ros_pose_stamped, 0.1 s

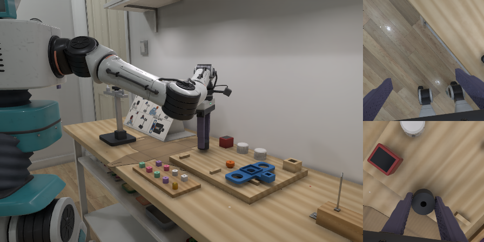R 207 -603 53, 0 0 -100, -89 45 0, 44. L 508 92 246, 0 0 -100, 0 -100 0, 128. Base. Camera -729 -469 359, 97 -5 -23, -6 -100 -1
right_pose: {position: {x: 0.2069, y: -0.6031, z: 0.0528}, orientation: {x: -0.524, y: 0.852, z: 0.001, w: 0.000}}
right_gripper: {position: 0.0444}
left_pose: {position: {x: 0.5081, y: 0.0917, z: 0.2465}, orientation: {x: -1.000, y: 0.000, z: 0.000, w: 0.000}}
left_gripper: {position: 0.1280}
base: {forward: 0.0000, left: 0.0000, turn_left: 0.000}

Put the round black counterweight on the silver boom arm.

right_pose: {position: {x: 0.2078, y: -0.6031, z: 0.0748}, orientation: {x: -0.524, y: 0.852, z: 0.001, w: 0.001}}
right_gripper: {position: 0.0345}
left_pose: {position: {x: 0.5081, y: 0.0922, z: 0.2466}, orientation: {x: -1.000, y: 0.000, z: 0.000, w: 0.000}}
